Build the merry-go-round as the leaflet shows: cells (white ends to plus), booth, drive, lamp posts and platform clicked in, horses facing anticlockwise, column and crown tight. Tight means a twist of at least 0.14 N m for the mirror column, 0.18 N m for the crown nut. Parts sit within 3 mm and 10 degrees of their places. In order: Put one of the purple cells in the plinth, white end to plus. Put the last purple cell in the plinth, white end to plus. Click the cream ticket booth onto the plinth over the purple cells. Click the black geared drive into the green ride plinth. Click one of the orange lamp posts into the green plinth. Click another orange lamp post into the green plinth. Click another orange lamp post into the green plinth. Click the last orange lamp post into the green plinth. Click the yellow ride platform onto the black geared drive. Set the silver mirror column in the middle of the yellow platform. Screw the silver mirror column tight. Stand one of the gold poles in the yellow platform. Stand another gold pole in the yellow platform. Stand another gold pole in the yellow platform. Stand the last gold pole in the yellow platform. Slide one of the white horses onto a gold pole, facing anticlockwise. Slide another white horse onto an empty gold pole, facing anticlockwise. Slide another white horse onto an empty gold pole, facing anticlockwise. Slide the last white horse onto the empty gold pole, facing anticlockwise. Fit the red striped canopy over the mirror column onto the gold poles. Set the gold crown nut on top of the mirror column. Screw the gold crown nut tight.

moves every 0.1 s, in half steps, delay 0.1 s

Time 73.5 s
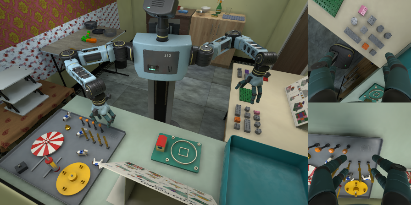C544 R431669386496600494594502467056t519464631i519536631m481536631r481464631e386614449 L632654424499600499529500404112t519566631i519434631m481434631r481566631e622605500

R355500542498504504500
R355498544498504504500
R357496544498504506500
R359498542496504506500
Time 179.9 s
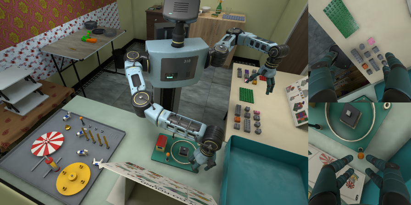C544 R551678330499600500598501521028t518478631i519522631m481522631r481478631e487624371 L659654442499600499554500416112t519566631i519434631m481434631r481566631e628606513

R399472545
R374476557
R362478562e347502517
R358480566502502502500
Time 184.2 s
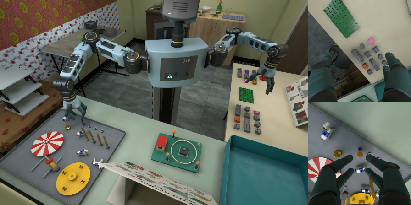C544 R392676401499600498599501514028t518478631i519522631m481522631r481478631e414600471 L658654443499600499554500416112t519566631i519434631m481434631r481566631e628606513

hold
R502500498
hold
hold
R502512498
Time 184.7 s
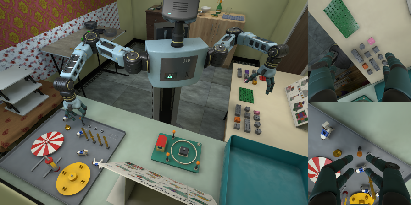C544 R393676400499600498599501514028t518478631i519522631m481522631r481478631e414600471 L658654443499600499554500416112t519566631i519434631m481434631r481566631e628606513

R502524496502502500500
R502538496
R502542496
R502536498
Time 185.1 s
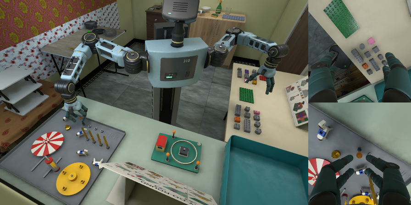C544 R393680400499600499599501513028t518478631i519522631m481522631r481478631e413600470 L658654443499600499554500416112t519566631i519434631m481434631r481566631e628606513

R502526498
R502514500
hold
hold
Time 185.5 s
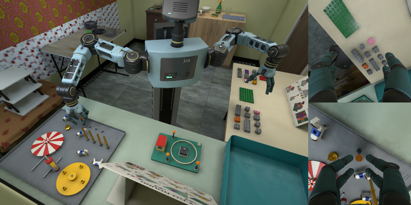C544 R393684400499600499599501513028t518478631i519522631m481522631r481478631e412601468 L658654443499600499554500416112t519566631i519434631m481434631r481566631e628606513

R500500500
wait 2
Rt500506500i500495500m500495500r500506500
hold
Rt500506500i500495500m500495500
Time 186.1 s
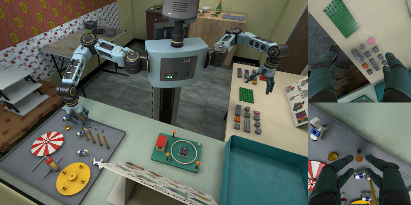C544 R393684400499600499599501513023t518481631i519520631m481520631r481480631e412601468 L658654443499600499554500416112t519566631i519434631m481434631r481566631e628606513

Rt500506500i500495500m500495500r500506500
Rt500506500i500495500m500495500r500506500
Rt500506500i500495500m500495500r500506500
Rt500500499i500500499m500495500r500506500
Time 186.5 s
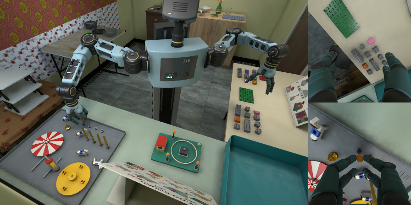C544 R393684400499600499599501513013t518487632i519516631m481514631r481487631e412601468 L658654443499600499554500416112t519566631i519434631m481434631r481566631e628606513

Ri500500499m500495500r500506500
Rm500495500r500506500
Rm500495500
Rm500498499r500502499
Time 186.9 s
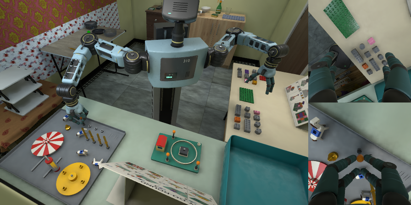C544 R393684400499600499599501513015t518486631i519517631m481509631r481494631e412601468 L658654443499600499554500416112t519566631i519434631m481434631r481566631e628606513

Rt500504499i500494498m500495497r500506497
Rt500506498i500491497m500492496r500508496
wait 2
R502494500
R502486500
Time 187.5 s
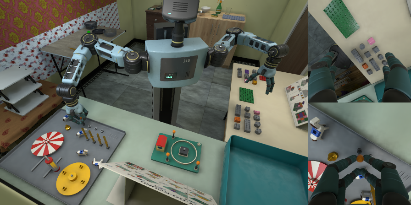C544 R393684400499600499599501513012t518487631i519515631m481507630r481495631e412601468 L658654443499600499554500416112t519566631i519434631m481434631r481566631e628606513

R500474500
R500466498
R500468498
R500474498
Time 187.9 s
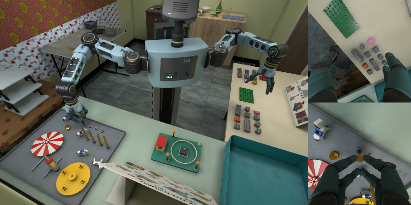C544 R393681400499600499599501513012t518487631i519515631m481507630r481495631e413600469 L658654443499600499554500416112t519566631i519434631m481434631r481566631e628606513

R500484500500500498500
hold
hold
hold
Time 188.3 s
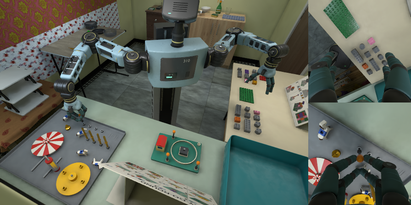C544 R393677400500600499599500513012t518487631i519515631m481507630r481495631e413600470 L658654443499600499554500416112t519566631i519434631m481434631r481566631e628606513

R510482493e502502506
R523464486e502502506
R558446470
R593436455
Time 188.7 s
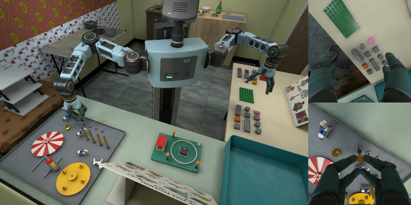C544 R394675399500600499599500513012t518487631i519515631m481507630r481495631e413600470 L658654443499600499554500416112t519566631i519434631m481434631r481566631e628606513

R622438439500498500500
R640444432
R653458425502496498500
R663470424e457520401
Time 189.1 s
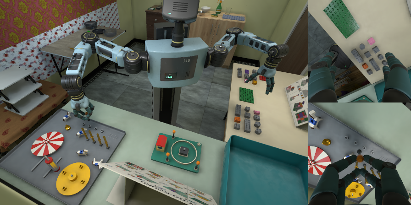C544 R411665391499600499599501513012t518487631i519515631m481507630r481495631e412599467 L658654443499600499554500416112t519566631i519434631m481434631r481566631e628606513

R665478426e457530377
R665482428500498496500e464538358
R668484434500496496500e475544341
R672486440
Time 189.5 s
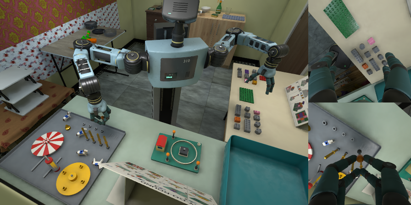C544 R437661380499600500599501514012t518487631i519515631m481507630r481495631e405602448 L658654443499600499554500416112t519566631i519434631m481434631r481566631e628606513

R677488447500496496500
R681492455
R680496461500496496500
R678500467e585558319
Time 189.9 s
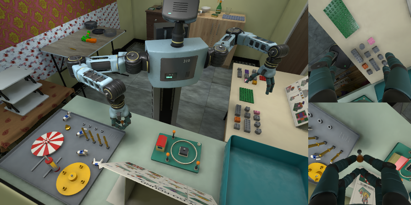C544 R465659371500600500599500516012t518487631i519515631m481507630r481495631e406611419 L658654443499600499554500416112t519566631i519434631m481434631r481566631e628606513

R678502471500496496500e608546332
R681504473
R679508473498496496500
R677512475
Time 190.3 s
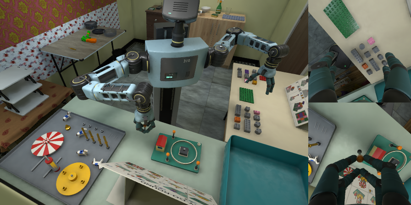C544 R493659366501600501598499518012t518487631i519515631m481507630r481495631e422620391 L659654442499600499554500416112t519566631i519434631m481434631r481566631e628606513

R675514481498496496500
R676518487
R676524491e660508442
R678530495498498496500e662506460
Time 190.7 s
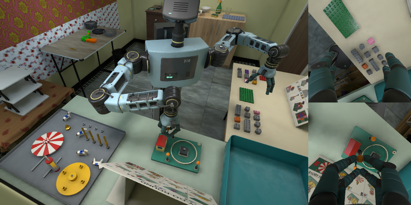C544 R521661363501600501598499520012t518487631i519515631m481507630r481495631e447624374 L659654442499600499554500416112t519566631i519434631m481434631r481566631e628606513

R679538501e663504476
R671544508498498496500
R641552508498498496500
R601556507
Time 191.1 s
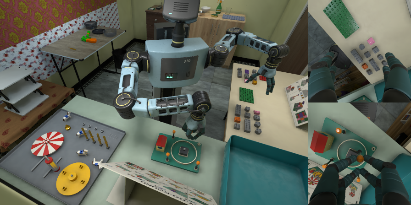C544 R550666363502600501598498521012t518487631i519515631m481507630r481495631e474625370 L659654442499600499554500416112t519566631i519434631m481434631r481566631e628606513

R556556504
R524552504
R506538502
R500522502
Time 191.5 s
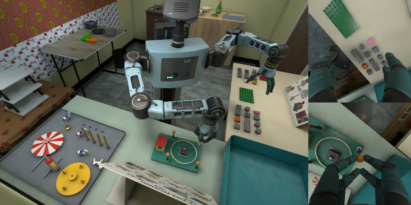C544 R563675364502600501598498521012t518487631i519515631m481507630r481495631e486628372 L659654442499600499554500416112t519566631i519434631m481434631r481566631e628606513

R498510502
R496504502
hold
hold
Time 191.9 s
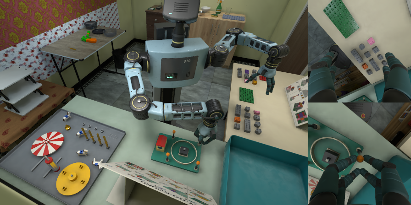C544 R563678364503600500598497521012t518487631i519515631m481507630r481495631e486629372 L659654442499600499554500416112t519566631i519434631m481434631r481566631e628606513

hold
R498498502
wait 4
R496498502
hold
hold
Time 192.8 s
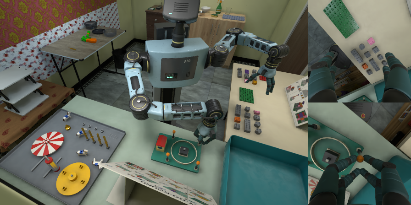C544 R563678364503600500598497521012t518487631i519515631m481507630r481495631e485629372 L659654442499600499554500416112t519566631i519434631m481434631r481566631e628606513

R496498502
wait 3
R496502500
R496506500500500502500
R496506500
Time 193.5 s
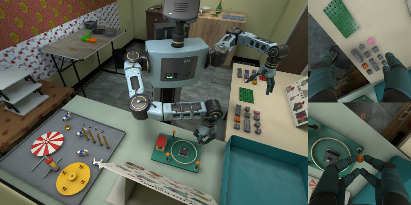C544 R562678364503600500598497521012t518487631i519515631m481507630r481495631e485629372 L659654442499600499554500416112t519566631i519434631m481434631r481566631e628606513

hold
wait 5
R498500502
R496502502
R498504502500500498500
